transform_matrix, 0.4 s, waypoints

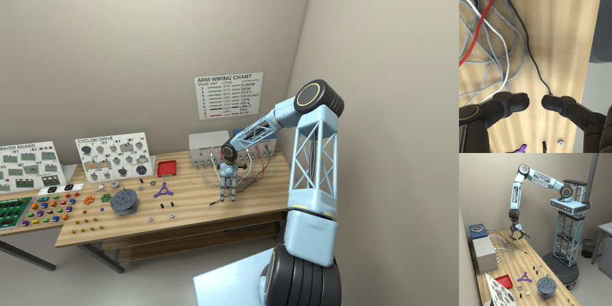R 671 -21 127, -3 12 -99, -96 26 6, 16, tips 0 -21 158, 30 123 158, 0 19 160, -30 125 157. Base. Camera 17 178 1075, 67 -22 -71, -31 -95 0
matrix: -0.269 -0.962 -0.033 0.671 -0.957 0.264 0.117 -0.021 -0.104 0.063 -0.993 0.127; gripper: 0.016; thumb: 0.000 -0.021 0.158; index: 0.030 0.123 0.158; middle: 0.000 0.019 0.160; ring: -0.030 0.125 0.157
base: 0.000 0.000 0.000

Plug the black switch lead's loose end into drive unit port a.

matrix: 0.097 -0.993 -0.066 0.652 -0.992 -0.102 0.080 0.041 -0.086 0.058 -0.995 0.074; index: 0.030 0.125 0.157; middle: 0.000 0.019 0.161; ring: -0.030 0.125 0.156
